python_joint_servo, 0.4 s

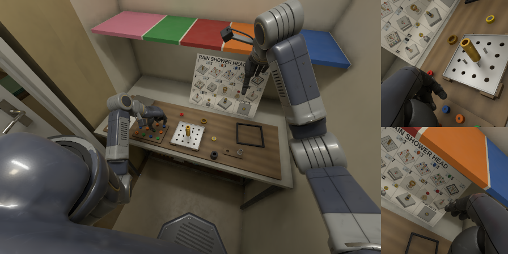R joints -8 76 -36 71 19 -107 40, 592 17 372, 0 0 -100, 100 0 0, 96, tips 15 -12 123, 21 106 124, 4 106 125, -13 107 122, -28 104 102. L joints 60 24 -30 94 43 -91 -48, 457 351 108, -1 0 -100, -87 49 0, 32, tips 15 -13 125, 16 -77 126, 6 -44 75, -10 -40 66, -22 -39 60. Torso joints 655. Camera 103 30 689, 56 23 -80, 39 -92 0
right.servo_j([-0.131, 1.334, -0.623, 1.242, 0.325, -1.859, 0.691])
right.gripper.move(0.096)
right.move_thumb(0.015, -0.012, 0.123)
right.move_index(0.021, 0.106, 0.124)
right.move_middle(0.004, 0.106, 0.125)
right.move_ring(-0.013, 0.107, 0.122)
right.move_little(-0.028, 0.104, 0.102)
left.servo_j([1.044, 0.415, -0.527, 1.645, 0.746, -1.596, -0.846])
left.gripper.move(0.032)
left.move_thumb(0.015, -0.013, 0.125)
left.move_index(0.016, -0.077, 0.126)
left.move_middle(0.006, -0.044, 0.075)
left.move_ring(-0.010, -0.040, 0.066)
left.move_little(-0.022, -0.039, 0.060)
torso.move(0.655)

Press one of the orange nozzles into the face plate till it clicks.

right.servo_j([-0.130, 1.333, -0.622, 1.243, 0.326, -1.860, 0.691])
left.servo_j([1.043, 0.481, -0.567, 1.446, 0.842, -1.549, -1.066])
left.gripper.move(0.018)
left.move_thumb(0.016, -0.024, 0.123)
left.move_index(0.016, -0.061, 0.124)
left.move_middle(0.006, -0.043, 0.073)
left.move_ring(-0.010, -0.040, 0.065)
left.move_little(-0.021, -0.039, 0.059)
